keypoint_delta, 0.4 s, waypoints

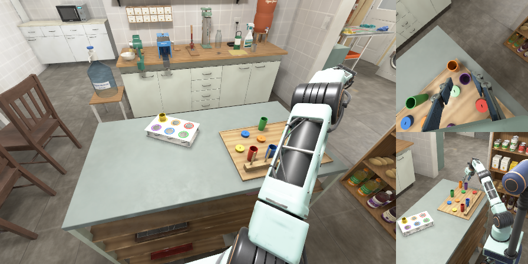R 545 512 702, 12 90 41, 96 0 -29, 56. Base. Camera 643, 0 67 74, 100 0 0

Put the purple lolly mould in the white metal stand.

R505549501501500501501499501
